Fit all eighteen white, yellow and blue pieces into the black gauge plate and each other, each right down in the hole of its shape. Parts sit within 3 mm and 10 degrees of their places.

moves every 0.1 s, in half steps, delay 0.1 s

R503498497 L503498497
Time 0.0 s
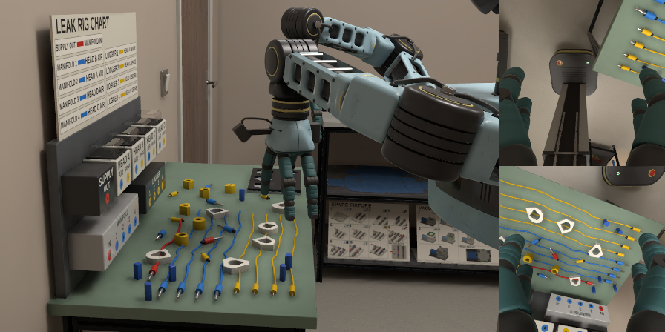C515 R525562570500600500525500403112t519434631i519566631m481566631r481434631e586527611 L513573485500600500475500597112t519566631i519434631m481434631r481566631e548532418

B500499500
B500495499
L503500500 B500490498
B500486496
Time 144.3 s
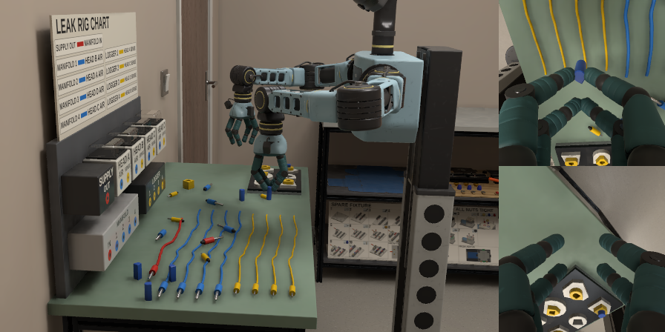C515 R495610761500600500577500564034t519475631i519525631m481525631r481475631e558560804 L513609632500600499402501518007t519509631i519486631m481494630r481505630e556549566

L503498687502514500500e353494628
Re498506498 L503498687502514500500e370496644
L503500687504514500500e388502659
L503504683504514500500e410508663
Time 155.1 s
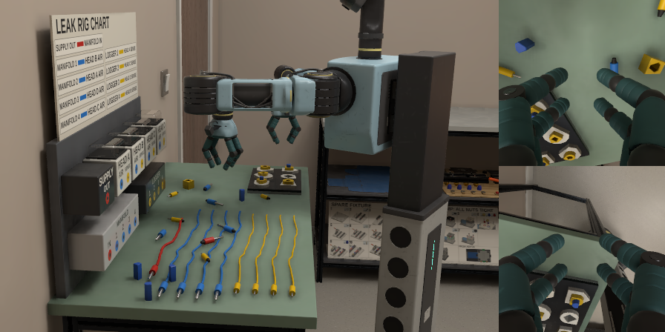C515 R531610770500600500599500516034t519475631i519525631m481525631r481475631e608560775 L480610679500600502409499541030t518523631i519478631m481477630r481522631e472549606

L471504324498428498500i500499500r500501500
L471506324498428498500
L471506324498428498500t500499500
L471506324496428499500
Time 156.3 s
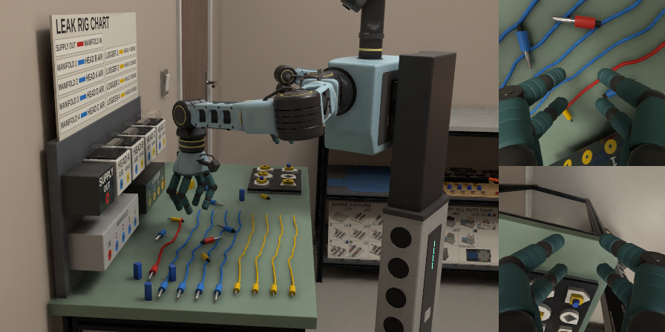C515 R531609770500600500599500516034t519475631i519525631m481525631r481475631e607560775 L465613593500600502431501428031t518523631i519476631m481476631r481524631e522549545

L470504322496428501500e555500490
L470504322498428500500e534504496
L471506324498430500500e518500497
L474508332498432500500e502502500
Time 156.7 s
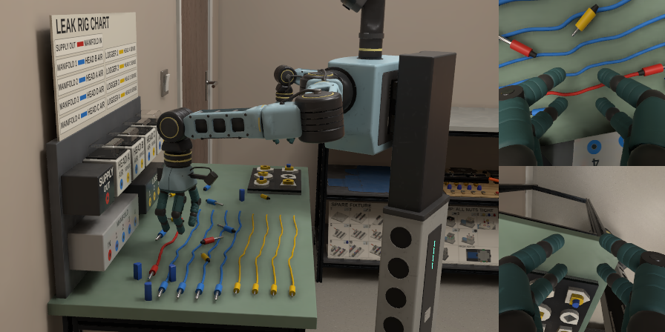C515 R531610770500600500599500516034t519475631i519525631m481525631r481475631e607560775 L460614563500600501466501406031t518523631i519476631m481476631r481524631e532550543

L476512344496438501500e488504502
L480516374496454501500e484504503
L486520405496470501500e482504503
L493516444
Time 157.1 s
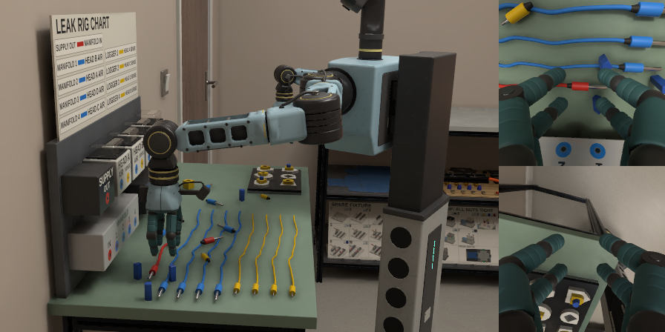C515 R531609770500600500599500516034t519475631i519525631m481525631r481475631e607561775 L456617539501600501497501400031t518523631i519476631m481476631r481524631e532550543

L497508472
hold
hold
hold
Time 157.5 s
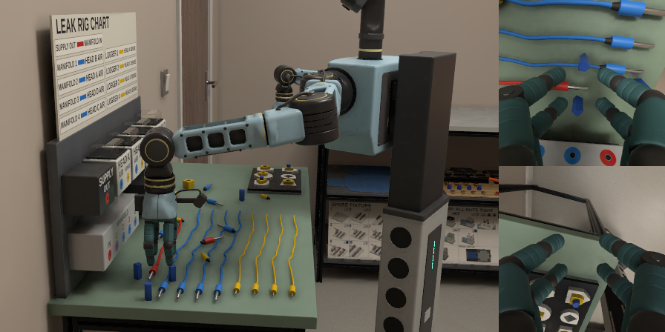C515 R531610770500600500599500516034t519475631i519525631m481525631r481475631e607561775 L455619534500600500502500400031t518523631i519476631m481476631r481524631e530551543

hold
hold
hold
L505498503
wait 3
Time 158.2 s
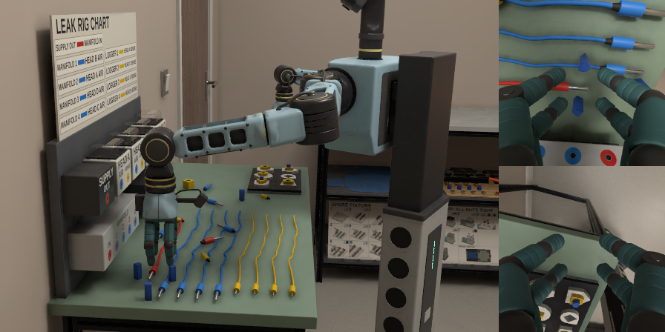C515 R531609770500600500599500516034t519475631i519525631m481525631r481475631e607561775 L455619534500600500502500400031t518523631i519476631m481476631r481524631e530551543

L505498505500536500500
L508500511500572500500
L510500512500602502500e508500499
L510498512500612502500e510502498
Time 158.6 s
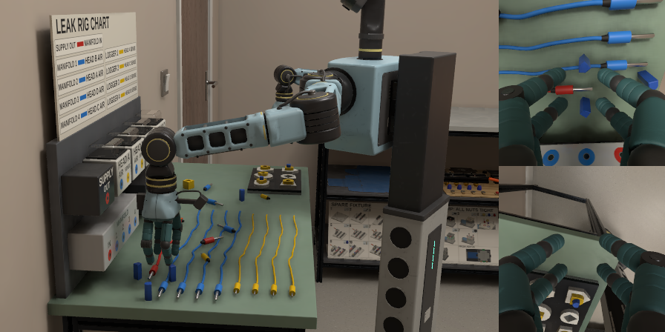C515 R531609770500600500599500516034t519475631i519525631m481525631r481475631e607561775 L456619535500600500478500403031t518523631i519476631m481476631r481524631e530550543

L510498512500614500500e508502499
L512498512500606500500e506500499
L510498508500574500500e504504499
Le502504500
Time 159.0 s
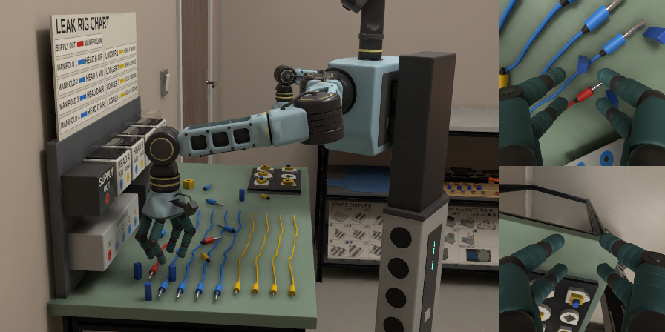C515 R531609770500600500599500516034t519475631i519525631m481525631r481475631e607561775 L457619537500600500424500434031t518523631i519476631m481476631r481524631e532550543

L504500501500514500500
L502500502
hold
hold
L502508502t500496500i500505500m500505500r500495500
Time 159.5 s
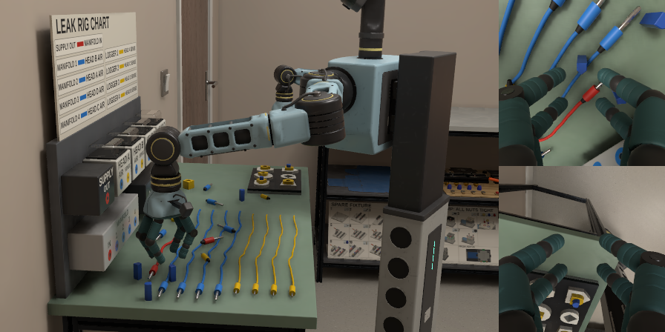C515 R531610770500600500599500516034t519475631i519525631m481525631r481475631e607560775 L457619537500600500418500443031t518523631i519476631m481476631r481524631e533551543

L502520500
L502526500t500496500i500505500m500505500r500495500
L502524500t500496500i500505500m500505500r500495500
L504516499t500496500i500505500m500505500r500495500
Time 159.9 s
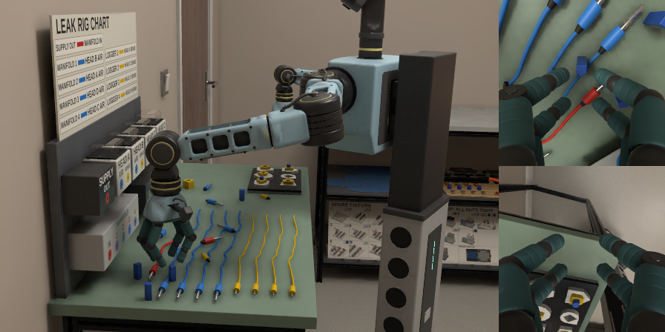C515 R531610770500600500599500516034t519475631i519525631m481525631r481475631e607560775 L457622538500600500418500443023t518519631i519480631m481481631r481519631e532551543

Lt500496500i500505500m500505500r500495500
L504500499500498500500t500496500i500505500m500505500r500495500
Lt500496500i500505500m500505500r500495500
Lt500496500i500505500m500505500r500495500
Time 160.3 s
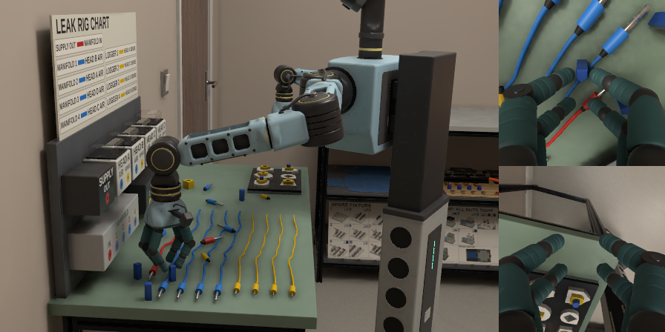C515 R531609770500600500599500516034t519475631i519525631m481525631r481475631e607560775 L457624537500600500418500443012t518515631i519486631m481486631r481514631e532551543

Lt501500500i500501500m500505500r500495500
Lt500501500i500499500m500505500r500495500
Lm500505500r500495500
Lt500496499i500507498m500504498r500496498
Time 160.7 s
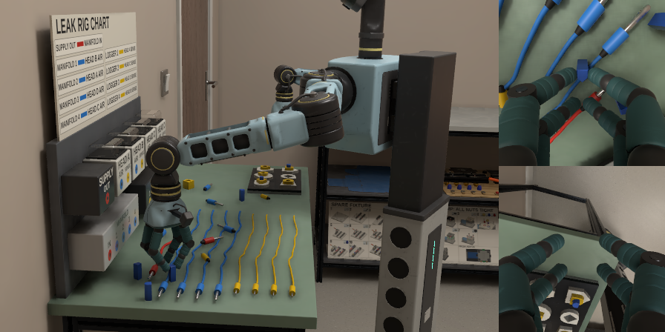C515 R531610770500600500599500516034t519475631i519525631m481525631r481475631e607560775 L457624537500600500418500442010t519514631i519487632m481492631r481508631e532551543

L503494504t500490497i500515494m500511494r500489494
L504470511t500485494i500522490m500518489r500482489
L505444528500502502500i500521489m500519489r500482489
L509428568500508502500t500486494i500522489r500482490e514488497
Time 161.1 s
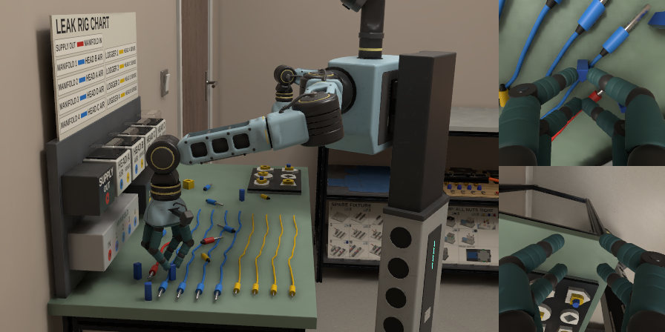C515 R531609770500600500599500516034t519475631i519525631m481525631r481475631e607560775 L457623538500600500418500442006t519512631i519489631m481495630r481506630e532551543

L513428610500512500500e512490498
L519444643500516500500e502496500
L525464662502520498500e490496500
L530482669502520498500e478498502
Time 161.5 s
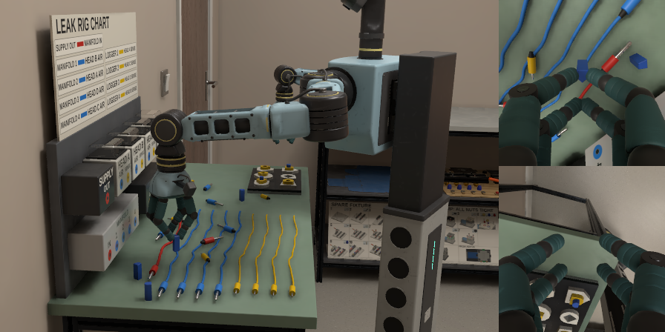C515 R531609770500600500599500516034t519475631i519525631m481525631r481475631e607560775 L459611553499600499415499447006t519511631i519489631m481495630r481505630e535549542

L537492672502520500500e466498504
L543496671502520500500e453502509
L549498672502522500500e437506514
L553498671504522497500
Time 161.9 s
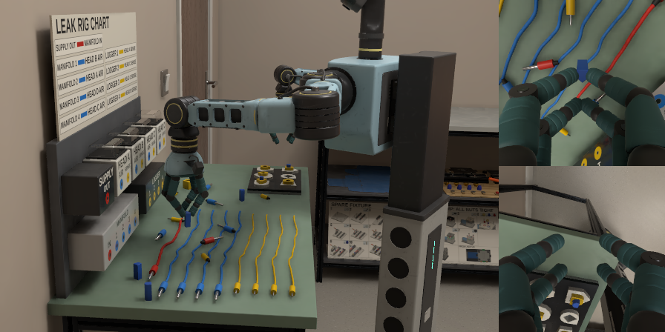C515 R531609770500600500599500516034t519475631i519525631m481525631r481475631e607560775 L463609581499600499410499457006t519511631i519489631m481495630r481505630e530549543

L558498668504522497500
L564500665504520499500
L570500664502520500500
L576500663502520500500
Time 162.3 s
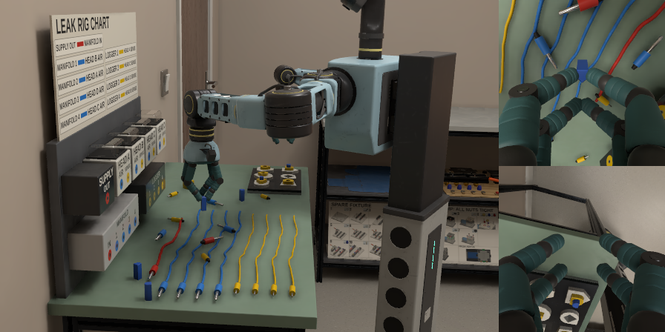C515 R531610770500600500599500516034t519475631i519525631m481525631r481475631e607560775 L472609609499600499405499468006t519511631i519489631m481495630r481505630e516549547

L581498660502522498500
L587498657504522499500
L592500653504520499500e373502636
L598500650504520499500e386500660
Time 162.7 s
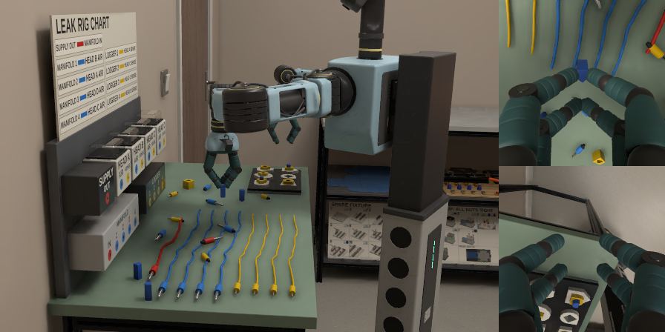C515 R531610770500600500599500516034t519475631i519525631m481525631r481475631e607560775 L483609636499600499402499479006t519511631i519489631m481495630r481505630e494549561

L601498648502520498500e400494680
L606498643502522498500
L610498640502522500500
L616500637502520500500
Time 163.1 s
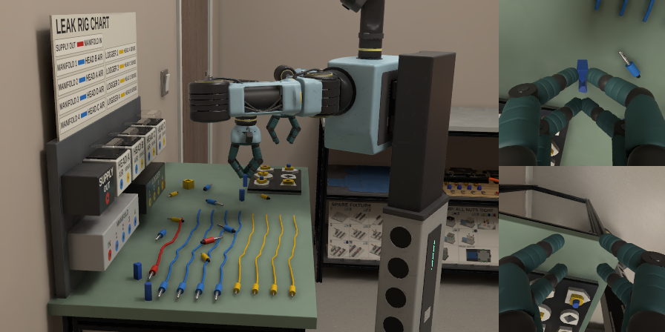C515 R531610770500600500599500516034t519475631i519525631m481525631r481475631e607560775 L499609661499600499400499491006t519511631i519489631m481495630r481505630e476549589

L619502634504520499500
L620506626504520497500
L613512613504518497500
L594518588502514500500
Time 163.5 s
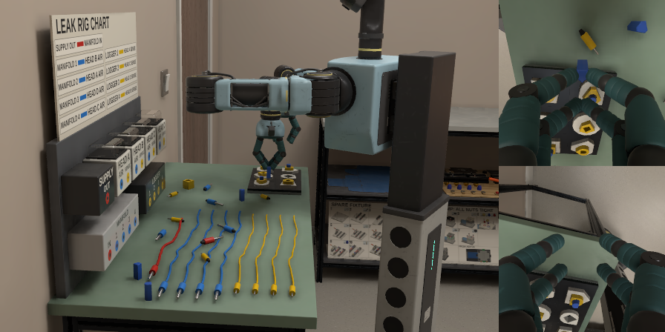C515 R531610770500600500599500516034t519475631i519525631m481525631r481475631e607560775 L517609684499600499400499503006t519511631i519489631m481495630r481505630e473550622

L571522562
L543516535504504499500
L521510514
hold
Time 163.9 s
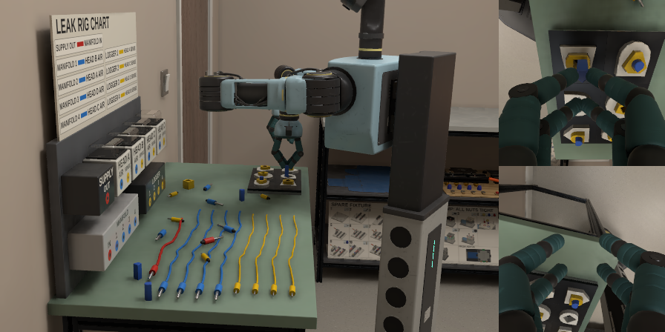C515 R531610770500600500599500516034t519475631i519525631m481525631r481475631e607560775 L530613696499600499400499509006t519511631i519489631m481495630r481505630e479553640

hold
L502500500
hold
L500502498
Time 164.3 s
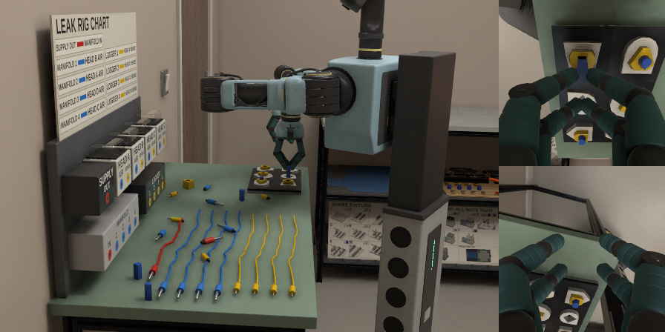C515 R531610770500600500599500516034t519475631i519525631m481525631r481475631e607560775 L531613697500600500400500509006t519511631i519489631m481495630r481505630e479553641

L500506498500496498500
L499510496
L499510496
L500512498500498500500
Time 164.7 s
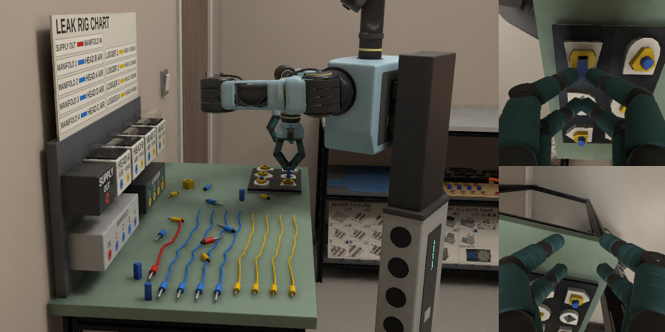C515 R531610770500600500599500516034t519475631i519525631m481525631r481475631e607560775 L531614697500600500400500508006t519511631i519489631m481495630r481505630e479554641

L500512498
L502512498
L501512496
L501516496
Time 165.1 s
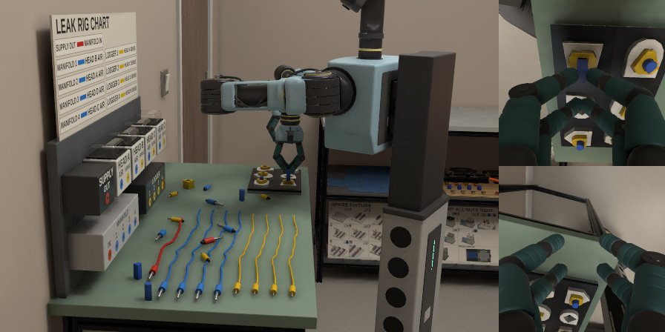C515 R531610770500600500599500516034t519475631i519525631m481525631r481475631e607560775 L531616697500600500400500507006t519511631i519490631m481495630r481505630e479555641

L500498498
hold
hold
hold
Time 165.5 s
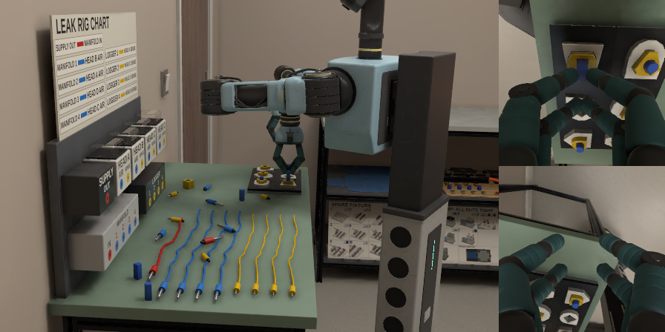C515 R531610770500600500599500516034t519475631i519525631m481525631r481475631e607560775 L531616697501600500400501507006t519511631i519489631m481495630r481505630e479555641

hold
hold
L501490496
L501482496
